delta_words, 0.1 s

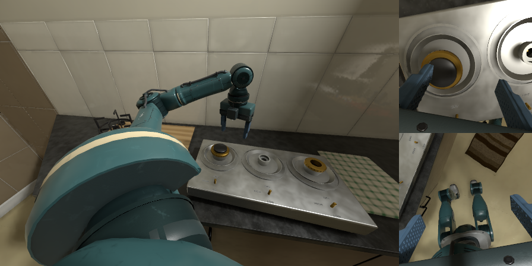R 377 18 4, 0 100 0, 50 0 -87, 110. L 137 291 439, 6 100 4, 81 -2 -59, 80. Base. Head 60 34. Camera 497, 0 56 83, 100 0 0

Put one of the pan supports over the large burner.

R right 1 L left 11 away 3 ccw 2 tipleft 1 B500500500
